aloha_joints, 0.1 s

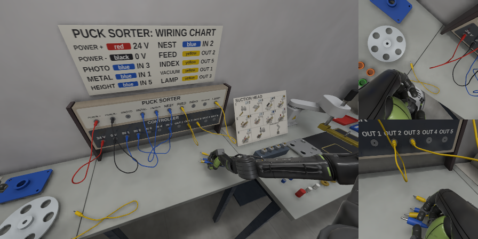R joints 73 78 -111 124 8 -40 133, 434 -277 51, 26 49 -83, 86 -50 -2, 0, tips 19 35 106, 19 56 107, 7 44 65, -9 41 58, -21 41 53. L joints 55 91 -31 116 119 -89 105, 349 299 327, -4 -87 -49, -37 -44 82, 14, tips 17 -26 106, 17 -68 108, 7 -44 74, -10 -40 66, -21 -39 59. Torso joints 474. Base. Head -17 36. Camera 106 -25 608, 77 -24 -59, -29 -96 0
[0.966, 1.580, -0.536, 2.033, 2.070, -1.552, 1.828, 0.15, 0.017, -0.026, 0.106, 0.017, -0.068, 0.108, 0.007, -0.044, 0.074, -0.010, -0.040, 0.066, -0.021, -0.039, 0.059, 1.279, 1.365, -1.932, 2.171, 0.145, -0.699, 2.318, 0.00, 0.019, 0.035, 0.106, 0.019, 0.056, 0.107, 0.007, 0.044, 0.065, -0.009, 0.041, 0.058, -0.021, 0.041, 0.053, 0.474, 0.000, 0.000, 0.000, -0.297, 0.627]

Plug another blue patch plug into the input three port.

[0.966, 1.581, -0.536, 2.033, 2.071, -1.552, 1.828, 0.15, 0.017, -0.026, 0.106, 0.017, -0.068, 0.108, 0.007, -0.044, 0.074, -0.010, -0.040, 0.065, -0.021, -0.039, 0.059, 1.375, 1.480, -1.879, 2.222, 0.422, -0.619, 2.204, 0.00, 0.020, 0.051, 0.096, 0.022, 0.040, 0.097, 0.007, 0.044, 0.063, -0.010, 0.042, 0.056, -0.021, 0.041, 0.051, 0.474, 0.000, 0.000, 0.000, -0.297, 0.627]
